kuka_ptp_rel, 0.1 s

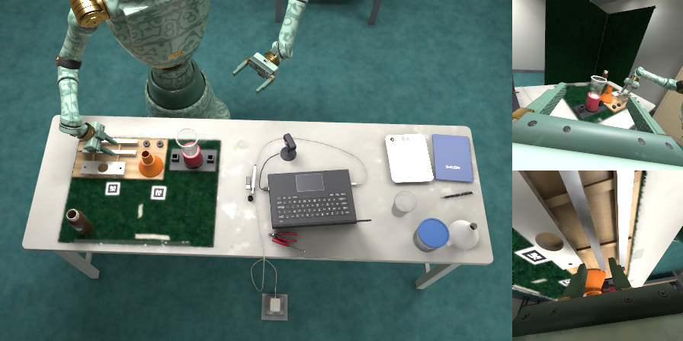R joints -10 27 21 104 93 -104 140, 343 -376 69, 26 44 -86, -88 48 -1, 40. L joints 73 71 -115 107 -131 -54 35, 409 196 255, 37 -93 2, -93 -37 1, 110. Torso joints 340. Base. Camera 1413 -251 1801, -38 18 -91, 44 90 0

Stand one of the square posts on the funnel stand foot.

R: PTP_REL {A1 0.47, A2 -0.60, A3 -0.73, A4 -0.69, A5 -0.89, A6 0.42, A7 -0.90}
R: GRIP(36.7)
